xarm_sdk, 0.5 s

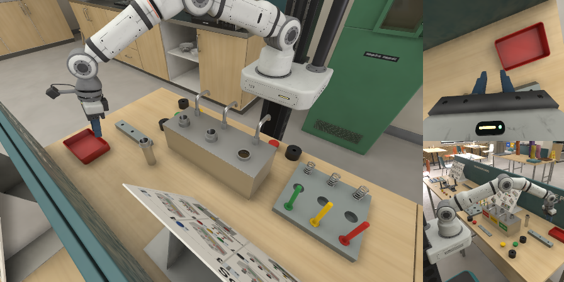R 773 -304 131, 24 -5 -97, -25 -97 -1, 30. Base. Camera 903 322 556, -55 -46 -70, -63 78 -2
arm.set_servo_cartesian([773.1, -303.9, 130.7, -179.2, -14.5, -14.8])
arm.set_gripper_position(229)
base.move(0.0, 0.0, 0.0)

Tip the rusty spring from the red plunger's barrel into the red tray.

arm.set_servo_cartesian([792.8, -329.7, 87.7, -179.8, -26.5, -0.7])
base.move(-0.1, 0.0, 0.0)
